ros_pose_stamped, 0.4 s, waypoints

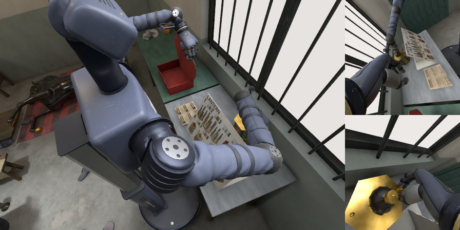R 578 -149 954, 0 0 -100, 48 -88 0, 21, tips 15 28 125, 24 64 125, 6 65 125, -10 40 58, -22 40 52. L 471 297 1187, 0 -7 -100, -1 100 -7, 7, tips 16 -31 125, 16 -62 126, 7 -44 74, -10 -40 66, -21 -39 60. Base. Camera 52 -373 1733, 21 57 -79, 85 -51 -14
right_pose: {position: {x: 0.5777, y: -0.1491, z: 0.9543}, orientation: {x: 0.969, y: 0.247, z: 0.000, w: 0.001}}
right_gripper: {position: 0.0214}
right_thumb: {thumb_x: 0.0146, thumb_y: 0.0285, thumb_z: 0.1247}
right_index: {index_x: 0.0237, index_y: 0.0644, index_z: 0.1253}
right_middle: {middle_x: 0.0055, middle_y: 0.0652, middle_z: 0.1249}
right_ring: {ring_x: -0.0095, ring_y: 0.0404, ring_z: 0.0576}
right_little: {little_x: -0.0220, little_y: 0.0405, little_z: 0.0521}
left_pose: {position: {x: 0.4711, y: 0.2971, z: 1.1871}, orientation: {x: -0.003, y: 0.999, z: -0.034, w: 0.001}}
left_gripper: {position: 0.0068}
left_thumb: {thumb_x: 0.0155, thumb_y: -0.0310, thumb_z: 0.1246}
left_index: {index_x: 0.0159, index_y: -0.0619, index_z: 0.1258}
left_middle: {middle_x: 0.0067, middle_y: -0.0437, middle_z: 0.0744}
left_ring: {ring_x: -0.0097, ring_y: -0.0400, ring_z: 0.0660}
left_little: {little_x: -0.0215, little_y: -0.0392, little_z: 0.0595}
base: {forward: 0.0000, left: 0.0000, turn_left: 0.000}

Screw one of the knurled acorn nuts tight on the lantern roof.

right_pose: {position: {x: 0.5764, y: -0.1501, z: 0.9539}, orientation: {x: 0.812, y: 0.584, z: 0.002, w: -0.001}}
right_gripper: {position: 0.0260}
right_thumb: {thumb_x: 0.0146, thumb_y: 0.0260, thumb_z: 0.1247}
right_index: {index_x: 0.0237, index_y: 0.0668, index_z: 0.1253}
right_middle: {middle_x: 0.0055, middle_y: 0.0666, middle_z: 0.1250}
right_ring: {ring_x: -0.0095, ring_y: 0.0404, ring_z: 0.0611}
right_little: {little_x: -0.0210, little_y: 0.0389, little_z: 0.0564}
left_pose: {position: {x: 0.4709, y: 0.2962, z: 1.1875}, orientation: {x: -0.003, y: 0.999, z: -0.034, w: 0.002}}
left_gripper: {position: 0.0064}
left_thumb: {thumb_x: 0.0157, thumb_y: -0.0301, thumb_z: 0.1247}
left_index: {index_x: 0.0165, index_y: -0.0627, index_z: 0.1258}
left_middle: {middle_x: 0.0066, middle_y: -0.0438, middle_z: 0.0737}
left_ring: {ring_x: -0.0098, ring_y: -0.0400, ring_z: 0.0656}
left_little: {little_x: -0.0209, little_y: -0.0394, little_z: 0.0589}
base: {forward: 0.0000, left: 0.0000, turn_left: 0.001}
